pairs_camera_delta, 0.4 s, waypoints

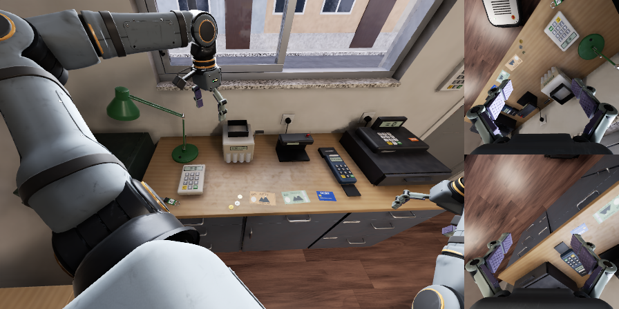R 559 194 483, 0 70 71, -73 -48 48, 106. L -73 -142 547, 1 68 73, -71 -51 49, 106. Camera 743, 0 -70 -71

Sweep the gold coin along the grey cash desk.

R: position x=+0 y=+0 z=+0 grip=+1 | L: position x=+35 y=+101 z=+148 rotation rx=+8.7 ry=+10.7 rz=+1.2
